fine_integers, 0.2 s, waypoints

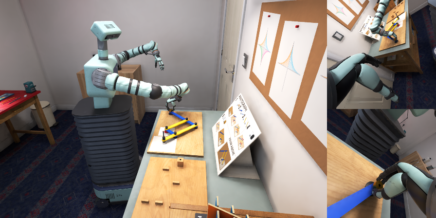R 475 -30 54, 0 0 -100, -86 50 0, 21, tips 13 21 105, 18 54 106, 3 55 106. L 420 370 273, 0 0 -100, -50 87 0, 81, tips 13 10 103, 18 -89 104, 3 -90 105. Base. Camera 344 -1304 734, 5 88 -46, 100 -8 -5
47466,-2969,5362,-15656,27200,11,2129,1274,2106,10455,1824,5443,10587,308,5547,10560,42036,36955,27250,-8147,30326,36,8060,1277,1034,10331,1779,-8903,10426,345,-8953,10525,0,0,0

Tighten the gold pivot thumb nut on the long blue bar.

47478,-2990,5357,-15649,27203,4,393,1277,2593,10372,1727,4826,10424,349,5170,10455,42029,36941,27257,-8146,30326,35,8060,1277,1030,10332,1780,-8899,10427,345,-8948,10526,1,0,-1
